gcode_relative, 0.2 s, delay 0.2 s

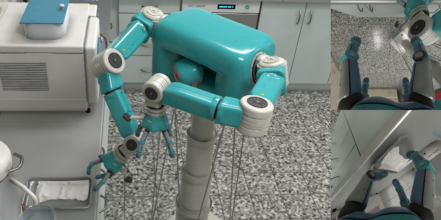R 493 -112 75, 47 -46 -75, 52 -54 66, 20, tips 0 -3 121, 63 0 123, 0 31 123, -98 0 107. L 435 109 325, 0 0 -100, 0 -100 0, 126, tips 0 73 123, 73 0 123, 0 -73 123, -73 0 123. Camera 1285 837 1263, -63 -51 -58, -66 75 5

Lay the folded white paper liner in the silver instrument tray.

T1 G91 G1 X-24.1 Y-14.2 Z27.4 A2.4 B2.6 C0.2 S20.1
